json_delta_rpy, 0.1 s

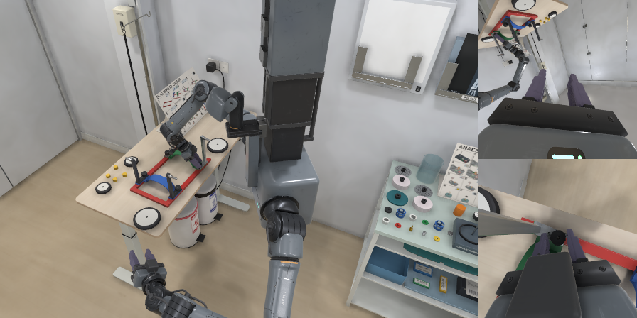R 296 -549 936, -49 7 -87, 13 99 0, 37. L 514 199 1219, 37 -92 -16, 85 26 45, 44. Base. Camera 284 913 2228, -11 -74 -66, -99 15 -1

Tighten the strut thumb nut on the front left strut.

{"right": {"position": {"x": 0.6, "y": -0.2, "z": -0.5}, "rotation": {"roll": 0.0, "pitch": 0.0, "yaw": 8.3}}}
